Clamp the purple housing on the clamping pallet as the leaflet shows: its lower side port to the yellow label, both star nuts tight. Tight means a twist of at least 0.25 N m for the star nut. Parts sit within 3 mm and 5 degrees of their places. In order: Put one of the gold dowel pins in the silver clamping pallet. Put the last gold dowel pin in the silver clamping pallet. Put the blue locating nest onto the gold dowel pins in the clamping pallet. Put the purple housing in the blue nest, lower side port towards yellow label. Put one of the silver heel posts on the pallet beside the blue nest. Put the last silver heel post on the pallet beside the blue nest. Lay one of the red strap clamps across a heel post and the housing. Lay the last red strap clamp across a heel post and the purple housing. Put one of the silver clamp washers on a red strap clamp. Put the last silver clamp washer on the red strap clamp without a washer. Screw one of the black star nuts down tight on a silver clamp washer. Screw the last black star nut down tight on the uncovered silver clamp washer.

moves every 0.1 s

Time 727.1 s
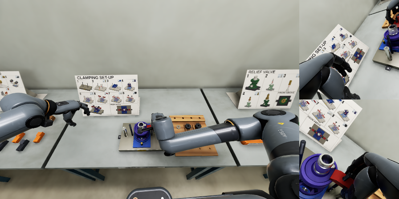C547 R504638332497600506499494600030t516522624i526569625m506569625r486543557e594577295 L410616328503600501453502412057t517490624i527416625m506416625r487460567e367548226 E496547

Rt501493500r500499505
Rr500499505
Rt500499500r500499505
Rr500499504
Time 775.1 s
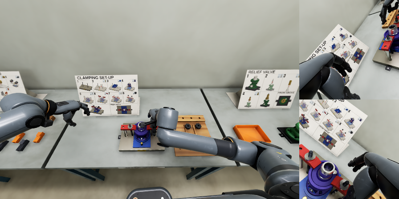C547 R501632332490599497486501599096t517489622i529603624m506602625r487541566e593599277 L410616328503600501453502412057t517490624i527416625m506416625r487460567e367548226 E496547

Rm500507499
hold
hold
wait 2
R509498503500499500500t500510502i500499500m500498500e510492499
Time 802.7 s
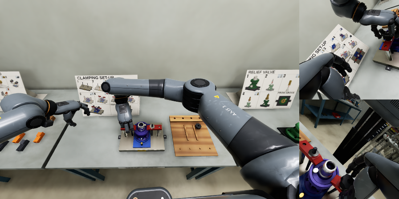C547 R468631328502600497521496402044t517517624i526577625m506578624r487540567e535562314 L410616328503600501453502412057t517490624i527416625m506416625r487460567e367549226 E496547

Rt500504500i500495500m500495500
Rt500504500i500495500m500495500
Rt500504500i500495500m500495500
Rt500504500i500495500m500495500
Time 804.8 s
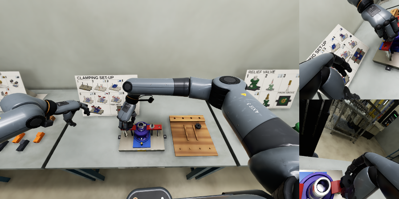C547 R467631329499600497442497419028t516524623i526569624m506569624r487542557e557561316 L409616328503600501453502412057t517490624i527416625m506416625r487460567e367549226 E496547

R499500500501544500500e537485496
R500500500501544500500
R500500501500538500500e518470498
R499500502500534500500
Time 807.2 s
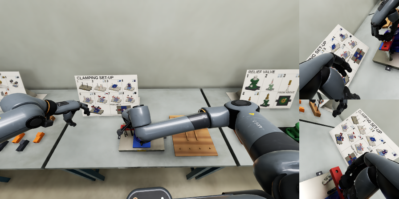C547 R469631332498600502444497583026t511525623i526569624m506567623r486543556e574579306 L410616328502600501453502412057t517490624i527416625m506416625r487460567e367548226 E496547

R498499499500503499500
Rt518533487
hold
R498499498500504500500
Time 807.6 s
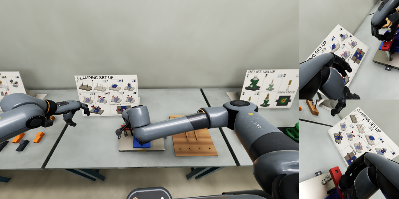C547 R469631332498600502445497584026t512525623i526569624m506567623r486543556e573579306 L409616328502600501453502412057t517490624i527416625m506416625r487460567e367548226 E496547

R498500498500518500500e486508501
R497500499500530500500
R497499499500523500500t518533487i498482495 L498500499
R497499498500511500500
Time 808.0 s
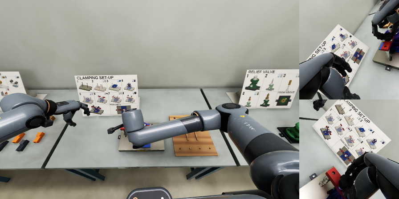C547 R469631332499600503470497595026t512525623i526569624m506567623r486543556e568583306 L409616328502600501453502412057t517490624i527416625m506416625r487460567e367548226 E496547

hold
Rt520533487
Rt516526492i498487496m500491497
Rt506509499i499495499m500497499
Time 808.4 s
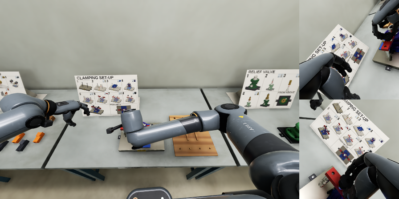C547 R469631332499600503472497596027t512525623i526570624m506567624r486543556e567583306 L409616328502600501453502412057t517490624i527416625m506416625r487460567e367549226 E496547

Rt500499500i500501500m500501500
R497500499t500499500i500501500m500501500 L499500500
Rt501499500i500502500m500502500
Rt502499500i500503500m500502500
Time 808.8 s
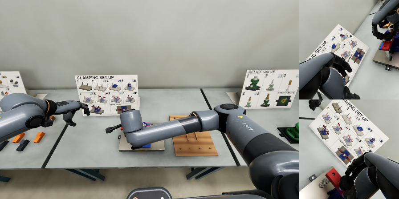C547 R469631332499600503473497596032t510521623i526571625m506569624r486543556e567583306 L409616328503600501453502412057t517490624i527416625m506416625r487460567e367548226 E496547

Rt503495500i501506500m500506500r500499502 L501500500
Rt505489500i501511500m500512500r500499505
Rt506489500i501508500r500499505 L500500500
Rt504495500i500504500m500506500r500499505
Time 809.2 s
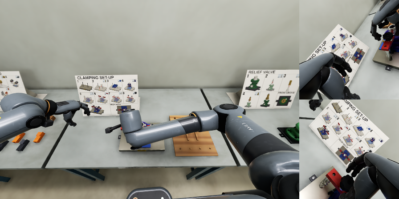C547 R469631332499600503474497596053t516511623i527581625m506581624r487542561e567584306 L410616328503600501453502412057t517490624i527416625m506416625r487460567e367548226 E496547

Rr500499505
Rt500502500r500499505
hold
hold
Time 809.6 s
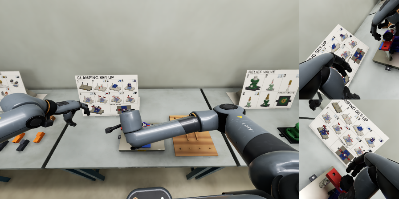C547 R469631332499600503474497596052t516512623i527581625m506581624r487541566e567584306 L410616328503600501453502412057t517490624i527416625m506416625r487460567e367548226 E496547

R501491500t500499500i500501500m500501500
R502482500
R510475501500498500500e511487503
R521473503500495499500m500500501e524482501
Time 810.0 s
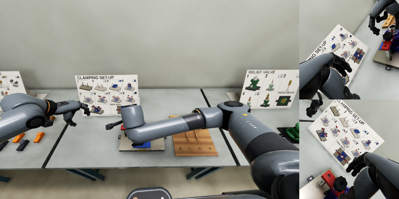C547 R472623332499600503472497596054t516512623i527582625m506582624r487541566e569581307 L410616328503600501453502412057t517490624i527416625m506416625r487460567e367548226 E496547

R535480506500493500500e540482493
R547489510500492500500
R551496513500489500500
R549500515499486500500
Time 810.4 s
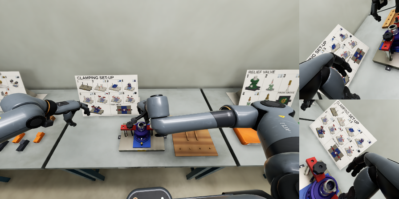C547 R492619337499600503457497590054t516511623i527582625m506582625r487541566e589573300 L410616328503600501453502412057t517490624i527416625m506416625r487460567e367548226 E496547

R548503515499484500500
R549505514500482500500e545468465
R550508513500479500500e537463466 L499500500
R550509512499477500500
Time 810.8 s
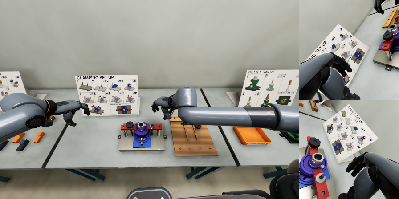C547 R513621342498600502432497574054t516511623i527582625m506582625r487541566e609559285 L410616328503600501453502412057t517490624i527416625m506416625r487460567e367548226 E496547

R550509510499476500500
R550509509500476500500
R548510507500477500500
R546512504500478500500
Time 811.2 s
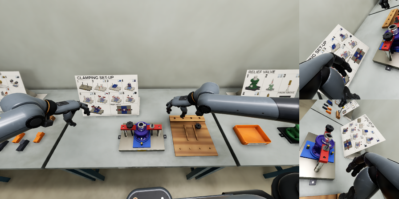C547 R534625345497600501411497546054t516511623i527582625m506582625r487541566e615546275 L410616328503600501453502412057t517490624i527416625m506416625r487460567e367548226 E496547

R546513503500479500500
R548514503499479499500
R548517502499481499500
R546520502499483500500
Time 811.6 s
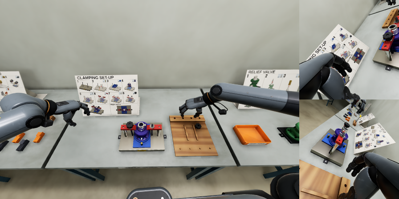C547 R555632346497600501402497518054t516511623i527582625m506582625r487541566e616545272 L410616328503600501453502412057t517490624i527416625m506416625r487460567e367548226 E496547

R545524501499486500500
R544526501499488500500
R538529501499491499500
R530530503500493499500e495516510
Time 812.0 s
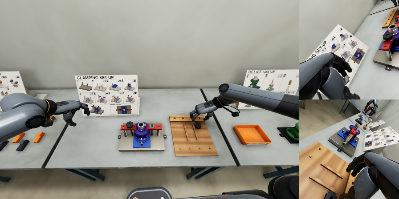C547 R572644346497600500400497502054t516511623i527582625m506582625r487541566e616552274 L410616328503600501453502412057t517490624i527416625m506416625r487460567e367548226 E496547

R518526502500495499500
R507519502
R502512500500499499500
R500504499500499500500
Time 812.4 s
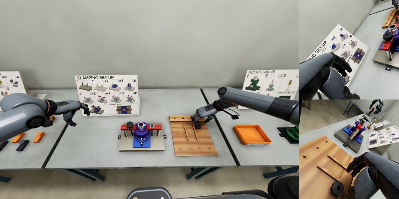C547 R576652346497600499400497498054t516511623i527582625m506582625r487541566e614557277 L410616328503600501453502412057t517490624i527416625m506416625r487460567e367548226 E496547

hold
hold
R502508501
R504517500
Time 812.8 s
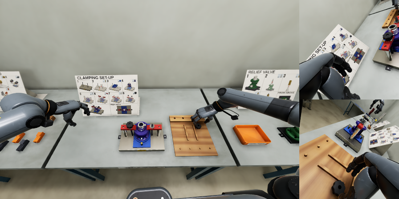C547 R577654347497600499400497498054t516511623i527582625m506582625r487541566e614558277 L410616328503600501453502412057t517490624i527416625m506416625r487460567e367548227 E496547

R503521499 L500500500
R502521499
R500517499
R500512499
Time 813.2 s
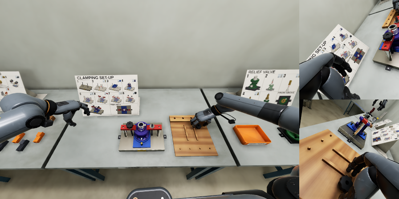C547 R577662346497600499400497498054t516511623i527582625m506582625r487541566e612563279 L410616328503600501453502412057t517490624i527416625m506416625r487460567e367548226 E496547

R500506500
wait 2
Rt500504500i500497500m500497500
Rt500506500i500495500m500495500
Rm500495500
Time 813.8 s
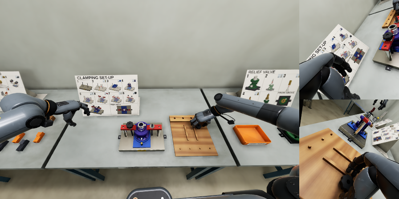C547 R577663346497600499400497498048t516514623i527579625m506579625r487541566e612565279 L410616328503600501453502412057t517490624i527416625m506416625r487460567e367548226 E496547

Rt500504500i500495500m500495500
Rt500503500i500495500m500495500
Rt500503500i500495500m500495500
Rt500504500i500495500m500495500
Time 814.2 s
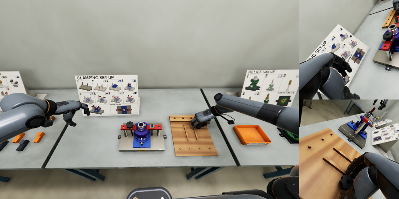C547 R577663346497600499400497498038t517519623i526573625m506573625r487541566e612565279 L410616328503600501453502412057t517490624i527416625m506416625r487460567e367548226 E496547

Ri500495500m500495500
Rt500504500i500495500m500494500
Rt500499500i500499500m500499500
Rt501508499i500497499m500497498r500500499
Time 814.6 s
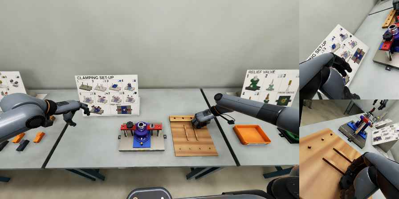C547 R577663346497600499400497498033t516520624i526569625m506569625r487541566e612565279 L410616328503600501453502412057t517490624i527416625m506416625r487460567e367548226 E496547

Rt502518496i499493498m500493497r500500497
Rt502524494i499490497m500490496
Rr500500497
Rt502523494i499488497m500488496r500500497
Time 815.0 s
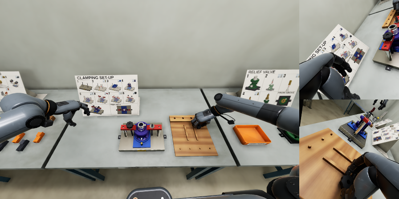C547 R577663346497600499400497498029t516523623i526569624m506569624r487541563e612565279 L410616328503600501453502412057t517490624i527416625m506416625r487460567e367548226 E496547

R500497500
R500492500r500500497
R500487501
R500483500r500500497e503487499
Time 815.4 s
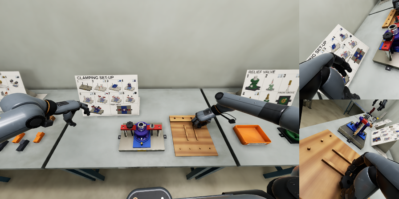C547 R577660346497600500400497498029t516522623i525568624m506568624r487541560e612563278 L410616328503600501453502412057t517490624i527416625m506416625r487460567e367548226 E496547

R500480500
R500479500
R500487499r500501499
hold
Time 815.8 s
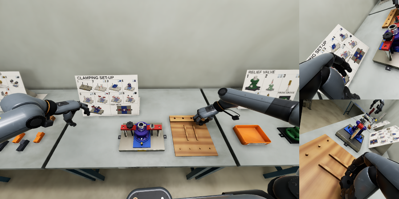C547 R577653346497600500400497498029t516522623i525568624m506568624r487541558e614558277 L410616328503600501453502412057t517490624i527416625m506416625r487460567e367548226 E496547

hold
Rr500501499
R499498500
R497491499500498500500
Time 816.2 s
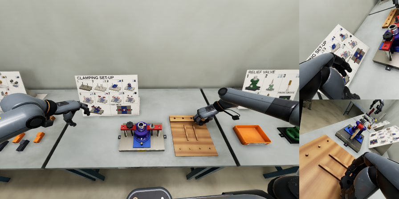C547 R577652346497600499400497498029t516522623i525568624m506568624r487542557e614557277 L410616328502600501453502412057t517490624i527416625m506416625r487460567e367548226 E496547

R493482498500494499500
R483475496499490499500
R472472494499485499500
R465473493499478498500
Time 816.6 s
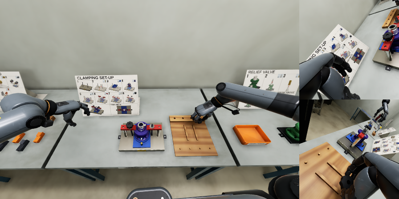C547 R570643344499600499402498483029t516522623i525568624m506568624r486542557e614554277 L409616328502600501453502412057t517490624i527416625m506416625r487460567e367548226 E496547

R461475492499473497500
R462479492499471497500e486498523
R466483492499470497500
R469486492499469497500
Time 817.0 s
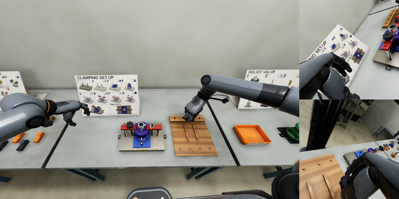C547 R554633340504600498418502443029t516522623i525568624m506568624r486542557e609552285 L410616328502600501453502412057t517490624i527416625m506416625r487460567e367548226 E496547

R471487492499469497500
R473488493500470497500
R473489494501470497500
R474490494501470497500e480500520 L500500500
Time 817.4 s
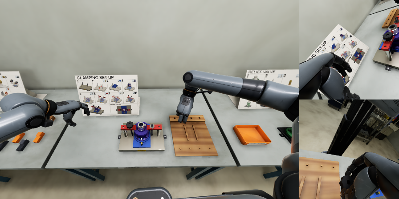C547 R542628336509600502454505412029t516522623i525568624m506568624r486542557e601555295 L410616328502600501453502412057t517490624i527416625m506416625r487460567e367548226 E496547

R474491493501470497500e478498520
R472491492502470498500
R471491492502470498500
R469491491502470498500
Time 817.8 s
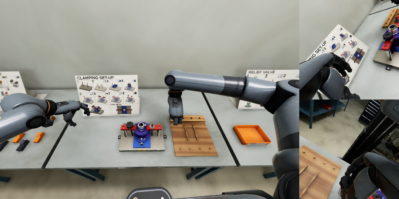C547 R530624333510599509499509400029t516522623i525568624m506568624r486542557e592555303 L410616328502600501453502412057t517490624i527416625m506416625r487460567e367548226 E496547

R466491491502470499500
R460492490503470499500e468496518
R456493490503472499500e460485520
R457495490502478499500e460487517
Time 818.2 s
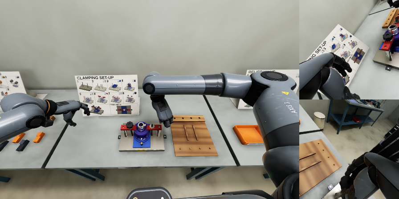C547 R514620329506598516543512411029t516522623i525568624m506568624r486542557e577552312 L410616328502600501453502412057t517490624i527416625m506416625r487460567e367548226 E496547

R461499490502484500500 Le500501500
R472505493501490500500
R484509496500494501500
R494507498500497501500
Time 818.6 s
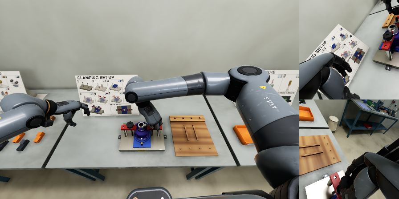C547 R501622326504598519558513420029t516522623i525568624m506568624r486542557e565552315 L410616328503600501453502412057t517490624i527416625m506416625r487460567e367549226 E496547

R499502500
hold
hold
R499502498
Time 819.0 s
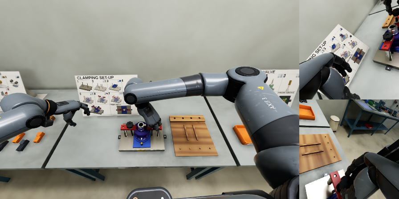C547 R501623326503598519559514420029t516522623i525568624m506568624r486542557e565552315 L410616328503600501453502412057t517490624i527416625m506416625r487460567e367549226 E496547

R499504498500500501500
R499505498
R500504499
R500503500
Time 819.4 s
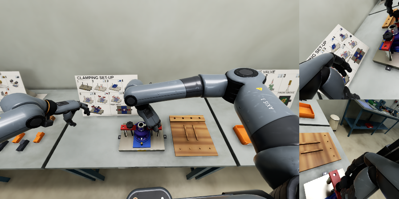C547 R500625325502598519559514420029t516522623i525568624m506568624r486542557e565554315 L410616328503600501453502412057t517490624i527416625m506416625r487460567e367549226 E496547

R500503501
R500502501
R500501502
R500501503
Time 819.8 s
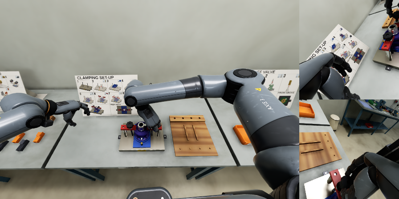C547 R500626326502598519559514420029t516522623i525568624m506568624r486542557e564554315 L410616328503600501453502412057t517490624i527416625m506416625r487460567e367549226 E496547

R500501503
R500501503
R500502504498500500500
R499502504494500500500
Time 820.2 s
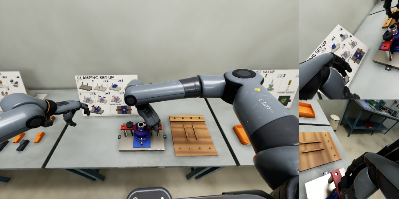C547 R500626327502598517559513420029t516523623i525568624m506568624r486542557e564555316 L410616328502600501453502412057t517490624i527416625m506416625r487460567e367549227 E496547

R499502504490500500500e491499502
R499503504489500500500e490495502
R499503503490500500500e489497502
R499503502493500500500
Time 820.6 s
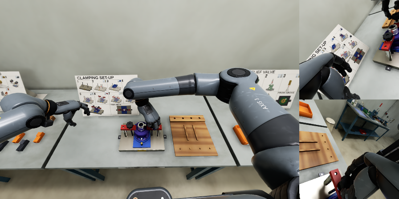C547 R500627328503600502559500419029t516523623i525568624m506568624r486542557e560554316 L410616328502600501453502412057t517490624i527416625m506416625r487460567e367549226 E496547

R499503501496500500500
hold
R500501500
hold
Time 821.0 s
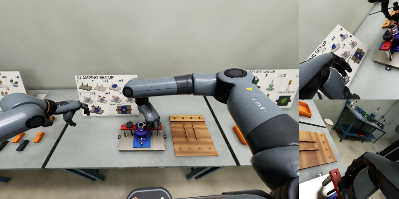C547 R500628328503600499559497419029t516523623i525568624m506568624r486542557e559554316 L410616328502600501453502412057t517490624i527416625m506416625r487460567e367549226 E496547

hold
R499502500
R499503500
R500503500
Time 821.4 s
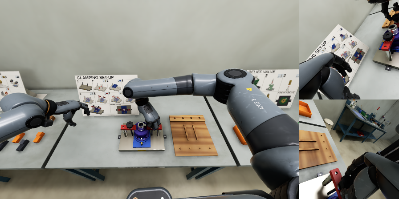C547 R500628328503600499559497419029t516523623i525568624m506568624r486542557e558555316 L410616328502600501453502412057t517490624i527416625m506416625r487460567e367549226 E496547

R500502500500501500500
R499502500500508500500
R499502500500515500500
R499502500500518501500
